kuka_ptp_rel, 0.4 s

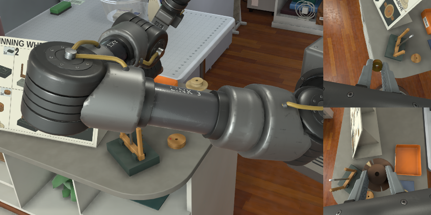R joints 101 8 -90 72 -67 -8 -57, 694 -2 300, 47 28 -84, 51 -86 0, 36. L joints 124 54 -117 136 -67 -15 161, 495 308 280, 52 -8 -85, -15 -99 0, 20. Torso joints 705. Camera -179 813 898, 59 -57 -58, -72 -70 -4

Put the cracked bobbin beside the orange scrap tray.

R: PTP_REL {A1 -2.14, A2 0.48, A3 -2.53, A4 -9.10, A5 3.04, A6 0.16, A7 -3.68}
R: GRIP(0.0)
L: PTP_REL {A1 0.07, A2 -0.07, A3 0.01, A4 0.12, A5 -0.06, A6 -0.01, A7 0.18}
L: GRIP(0.2)
